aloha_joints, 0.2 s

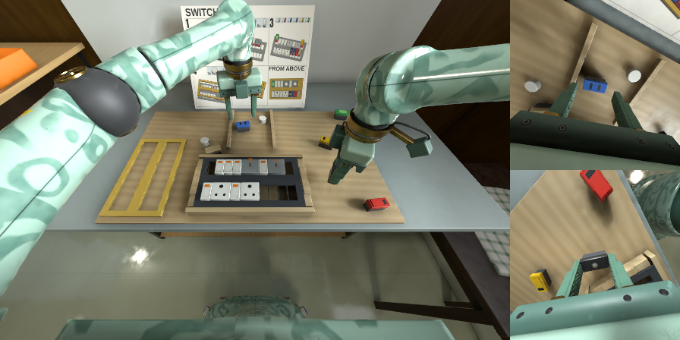R joints 134 46 -118 124 128 -89 32, 451 -197 867, -1 -1 -100, -91 41 0, 44. L joints 105 2 -80 47 122 -119 -84, 660 39 874, 1 0 -100, 19 -98 0, 60. Torso joints 178. Base. Head 0 54. Camera 215 -1 1198, 58 0 -81, 0 -100 0
[1.839, 0.028, -1.392, 0.819, 2.133, -2.072, -1.464, 0.54, 2.333, 0.810, -2.051, 2.164, 2.233, -1.550, 0.552, 0.40, 0.178, 0.000, 0.000, 0.000, 0.000, 0.950]

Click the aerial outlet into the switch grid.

[1.839, 0.029, -1.392, 0.820, 2.133, -2.071, -1.464, 0.54, 2.336, 0.655, -1.982, 2.162, 2.286, -1.535, 0.561, 0.32, 0.178, 0.000, 0.000, 0.000, 0.000, 0.950]
